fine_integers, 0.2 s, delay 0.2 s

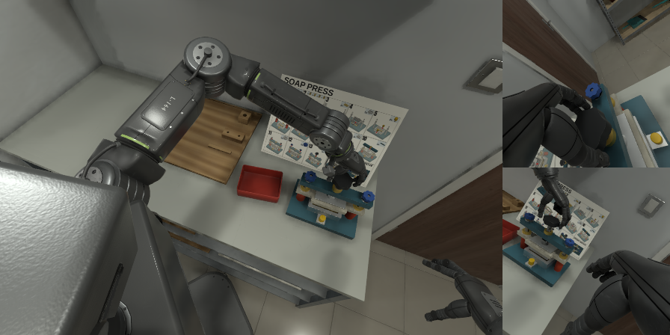R 542 -189 251, -10 26 -96, 72 68 12, 81, tips 13 -10 103, 18 89 104, 3 90 105, -11 90 102, -24 88 86. L 586 100 202, -2 1 -100, -83 55 2, 59, tips 12 -4 105, 20 -76 105, 4 -75 105, -8 -33 51, -18 -33 47. Base. Camera 187 -57 753, 29 47 -83, 88 -47 4
54178,-18853,25075,-11350,-27036,-3091,8060,1259,-1035,10330,1773,8902,10426,334,8951,10525,-1052,8993,10217,-2365,8786,8575,58597,10043,20221,14787,-27620,-310,5929,1192,-369,10487,2022,-7581,10541,447,-7534,10542,-767,-3323,5148,-1754,-3287,4657,0,0,0

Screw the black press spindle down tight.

54225,-18864,25063,-11352,-27034,-3086,8060,1253,-1026,10332,1776,8898,10428,330,8947,10526,-1056,8989,10218,-2367,8783,8577,58824,9927,20276,26657,-16658,-90,6731,1276,79,10479,2022,-7965,10532,547,-7934,10542,-865,-3320,5442,-1770,-3286,4830,2,-4,-1
